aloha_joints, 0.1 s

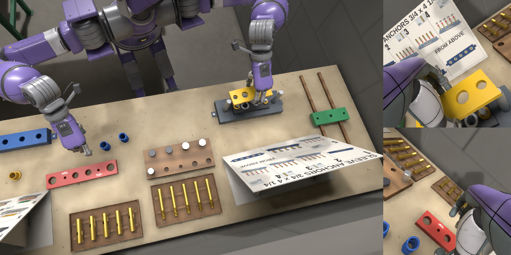R joints 138 90 -81 127 -98 80 -142, 440 -335 153, 0 0 -100, 100 0 0, 39, tips 15 9 116, 15 84 116, 6 43 74, -10 40 66. L joints 147 74 -93 120 82 -75 40, 500 271 164, 2 1 -100, -99 14 -1, 51, tips 15 -14 124, 24 -80 125, 6 -80 125, -11 -43 56. Torso joints 329. Base. Camera 748 -120 920, -27 16 -95, 41 91 4
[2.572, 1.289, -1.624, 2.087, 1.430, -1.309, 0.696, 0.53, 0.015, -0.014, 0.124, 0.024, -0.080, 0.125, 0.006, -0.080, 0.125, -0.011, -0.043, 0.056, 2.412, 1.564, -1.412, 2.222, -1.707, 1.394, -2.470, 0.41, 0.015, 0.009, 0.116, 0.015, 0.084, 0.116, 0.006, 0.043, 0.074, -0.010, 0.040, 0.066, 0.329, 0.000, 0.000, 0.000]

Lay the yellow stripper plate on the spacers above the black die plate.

[2.581, 1.337, -1.665, 2.029, 1.471, -1.242, 0.525, 0.38, 0.016, -0.033, 0.121, 0.022, -0.069, 0.124, 0.006, -0.069, 0.123, -0.010, -0.042, 0.056, 2.417, 1.564, -1.408, 2.221, -1.702, 1.400, -2.473, 0.41, 0.015, 0.009, 0.115, 0.015, 0.084, 0.116, 0.006, 0.044, 0.075, -0.010, 0.040, 0.066, 0.327, 0.000, 0.000, 0.000]
